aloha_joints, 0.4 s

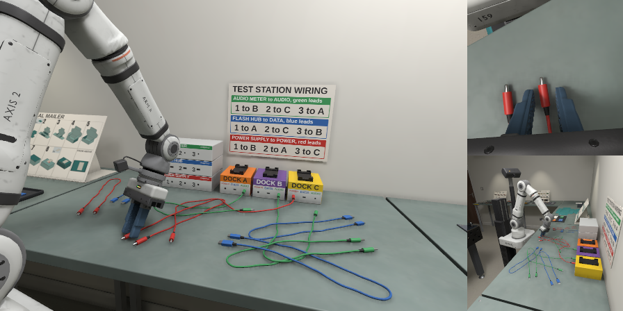R joints 0 16 128 7 62 -171, 358 24 16, -43 11 -90, 24 97 0, 24. Torso joints 400. Base. Camera -42 -416 324, 90 39 -20, 40 -92 4
[0.002, 0.281, 2.235, 0.124, 1.078, -2.980, 0.22, 0.400, 0.000, 0.000, 0.000]

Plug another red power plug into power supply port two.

[0.002, 0.281, 2.235, 0.124, 1.078, -2.980, 0.00, 0.400, 0.000, 0.000, 0.000]
